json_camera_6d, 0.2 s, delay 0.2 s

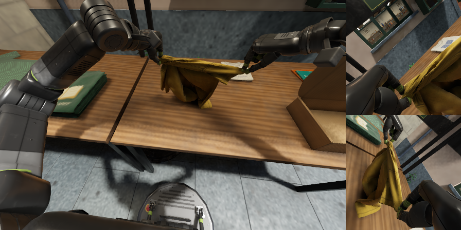R 254 -157 397, -7 33 94, -73 -66 18, 0, tips 14 41 125, 17 52 126, 6 45 63, -11 43 56, -22 42 51. L -51 -214 445, 18 31 94, -42 88 -21, 0, tips 16 -37 124, 16 -53 126, 6 -45 63, -10 -43 56, -22 -42 51. Base. Camera 1284, -2 -60 -80
{"right": {"position": [0.254, -0.157, 0.397], "rotation": [-0.685, 0.672, -0.282, -0.725, -0.664, 0.180], "gripper": 0.000, "thumb": [0.014, 0.041, 0.125], "index": [0.017, 0.052, 0.126], "middle": [0.006, 0.045, 0.063], "ring": [-0.011, 0.043, 0.056], "little": [-0.022, 0.042, 0.051]}, "left": {"position": [-0.051, -0.214, 0.445], "rotation": [0.892, 0.353, -0.282, -0.417, 0.884, -0.211], "gripper": 0.000, "thumb": [0.016, -0.037, 0.124], "index": [0.016, -0.053, 0.126], "middle": [0.006, -0.045, 0.063], "ring": [-0.010, -0.043, 0.056], "little": [-0.022, -0.042, 0.051]}, "base": [0.000, 0.000, 0.000]}

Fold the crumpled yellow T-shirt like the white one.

{"right": {"position": [0.256, -0.186, 0.361], "rotation": [-0.686, 0.672, -0.279, -0.725, -0.662, 0.187], "gripper": 0.000, "thumb": [0.019, 0.075, 0.107], "index": [0.023, 0.018, 0.107], "middle": [0.006, 0.045, 0.063], "ring": [-0.011, 0.043, 0.056], "little": [-0.021, 0.041, 0.051]}, "left": {"position": [-0.054, -0.243, 0.409], "rotation": [0.895, 0.350, -0.278, -0.413, 0.884, -0.217], "gripper": 0.000, "thumb": [0.019, -0.069, 0.109], "index": [0.023, -0.019, 0.107], "middle": [0.006, -0.045, 0.063], "ring": [-0.010, -0.043, 0.056], "little": [-0.021, -0.041, 0.051]}, "base": [0.000, 0.000, 0.000]}
